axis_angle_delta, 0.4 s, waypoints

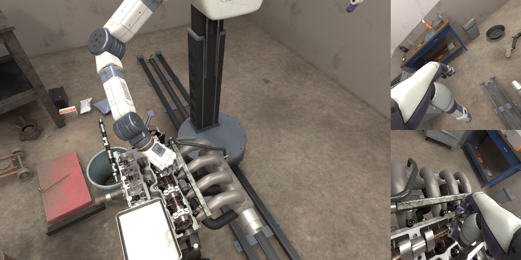R 433 -440 734, 0 0 -100, 74 67 0, 4, tips 19 33 106, 19 60 108, 7 43 68, -10 41 61, -22 40 55. L 624 -12 1259, 0 0 -100, -100 0 0, 96, tips 15 12 123, 21 -106 124, 4 -106 125, -13 -107 122, -28 -104 102. Base. Camera 921 -562 1474, -61 29 -74, 44 90 -1

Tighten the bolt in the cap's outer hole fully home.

right position: 0.2 -0.2 0.0; rotation: 0.07 0.09 -0.99 0.6; gripper: 0.0; thumb: -0.2 0.5 0.0; index: -0.1 -0.2 0.0; middle: -0.1 0.0 0.6; ring: 0.0 0.0 0.6; little: 0.1 -0.1 0.5
left position: 0.1 0.0 0.0
base: 0.0 0.0 0.0
